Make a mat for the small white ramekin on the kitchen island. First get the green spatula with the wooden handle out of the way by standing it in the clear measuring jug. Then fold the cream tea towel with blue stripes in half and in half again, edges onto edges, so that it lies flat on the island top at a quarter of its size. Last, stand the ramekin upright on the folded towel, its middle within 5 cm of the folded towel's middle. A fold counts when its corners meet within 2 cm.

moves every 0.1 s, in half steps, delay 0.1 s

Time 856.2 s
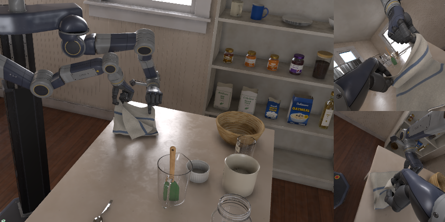C529 R460698614488598482555522581000t518538606i519551608m506545562r490543556l478542551e382669598 L495708623504572431496570572000t514459623i517448625m507455562r490457556l478459551e483629636

R488546540484486510500 L498518511
R491548535486484509500 L497518510
R493546528486486507500 L496518508
R492544520487490506500 L498518505
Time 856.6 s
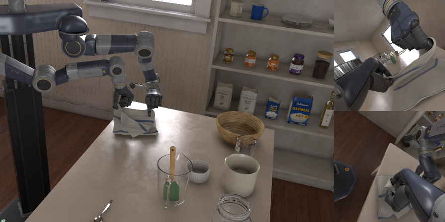C529 R458709622483593468543536583000t518538606i519551608m506545562r490543556l478542551e384665601 L495713625504572431496570572000t514459623i517448625m507455562r490457556l478459551e483633639

R492538513492492503500 L498516505
R494526508496494501500 L499510504
R493516504496496501500 L499506503
R494506502
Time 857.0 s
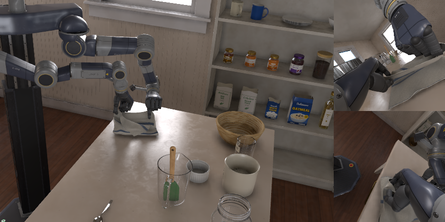C529 R457717624483591461537542583000t518538606i519551608m506545562r490543556l478542551e385660602 L495716626504572431496570572000t514459623i517448625m507455562r490457556l478459551e483636640

hold
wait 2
Lt507463479i509540474
L498496501t505474487i506529484m500500502r500501502l500501501
R496500499 Lt502497497i501504496m500501507r500501503l501502506
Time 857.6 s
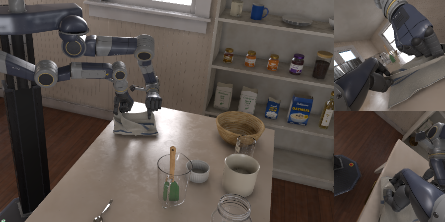C529 R457717624483590461537543583000t518538606i519551608m506545562r490543556l478542551e385660603 L495716626504572431496569572000t514459623i517448625m507455562r490457556l478459551e483637640

Lt501514501i499485500m500503509r500502508l501502505
Lt501517501i498482500m500501507r500501505
Lt501516502i498483501m500500505l500500502
L496498501t500507500i499494500r500500502l500500502
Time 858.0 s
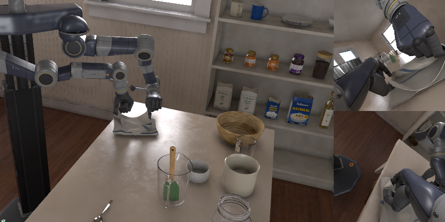C529 R457718624483590461536543583000t518538606i519551608m506545562r490543556l478542551e385659603 L495716626505572431496570572013t515473624i515433625m507457572r490459563l479461556e483637640

Lt500501500
Li500501500r500500502l501500502
R494500502 Lr500500502
L496496501
L496496508503500501500r500501501
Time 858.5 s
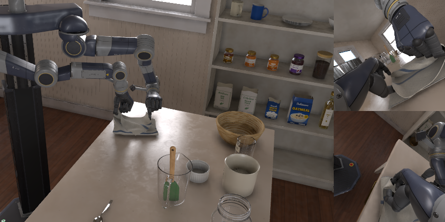C529 R457718624483590461537543583000t518538606i519551608m506545562r490543556l478542551e385659603 L495716626504572431496570572018t515476624i515430625m507457574r490459565l479461559e483637640

L497498516504502501500
R496502499 L497496528509506501500
R497508499 L497490539513508502500
R498508501 L496484544517508500500e499480509
